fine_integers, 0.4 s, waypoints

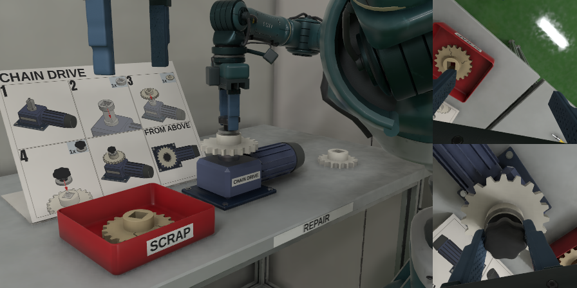R 373 -163 1005, 0 0 -100, -61 79 -1, 43. L 348 229 1153, 0 0 -100, 0 100 0, 110. Base. Camera 75 676 1183, 35 -90 -25, -93 -36 -1
37273,-16327,100484,-10072,29728,-84,4287,34800,22928,115312,-21,31408,5,11000,0,0,0

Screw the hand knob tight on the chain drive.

37275,-16332,100484,-7296,30533,-89,3287,34792,22949,115305,-22,31409,0,11000,-23,4,-1
